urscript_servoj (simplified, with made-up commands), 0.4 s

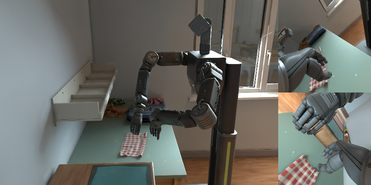R joints 98 -9 -145 82 47 -1 52, 472 121 163, 17 -3 -98, 7 100 -2, 26, tips 13 20 104, 17 58 105, 4 59 105, -10 59 103, -23 61 92. L joints 34 63 -66 116 86 -50 -52, 350 175 156, 0 -1 -100, 0 100 -1, 26, tips 13 -20 104, 18 -58 105, 3 -59 105, -11 -59 102, -23 -61 92. Torso joints 844. Base. Camera 467 1496 867, -1 -95 -31, -100 2 -2
right: servoj([1.7161, -0.1499, -2.5258, 1.4307, 0.8265, -0.0143, 0.9054])
right: rq_move(173)
right: set_thumb([0.013, 0.020, 0.104])
right: set_index([0.017, 0.058, 0.105])
right: set_middle([0.004, 0.059, 0.105])
right: set_ring([-0.010, 0.059, 0.103])
right: set_little([-0.023, 0.061, 0.092])
left: servoj([0.5932, 1.1051, -1.1461, 2.0272, 1.5051, -0.8655, -0.9117])
left: rq_move(171)
left: set_thumb([0.013, -0.020, 0.104])
left: set_index([0.018, -0.058, 0.105])
left: set_middle([0.003, -0.059, 0.105])
left: set_ring([-0.011, -0.059, 0.102])
left: set_little([-0.023, -0.061, 0.092])
set_torso([0.844])
set_base([0.000, 0.000, 0.0000])

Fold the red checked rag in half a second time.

right: servoj([1.7164, -0.1515, -2.5277, 1.4290, 0.8276, -0.0128, 0.9064])
right: rq_move(172)
left: servoj([0.5934, 1.1048, -1.1460, 2.0258, 1.5065, -0.8656, -0.9135])
left: set_thumb([0.013, -0.019, 0.104])
left: set_middle([0.003, -0.060, 0.105])
set_base([0.067, -0.047, 0.0973])
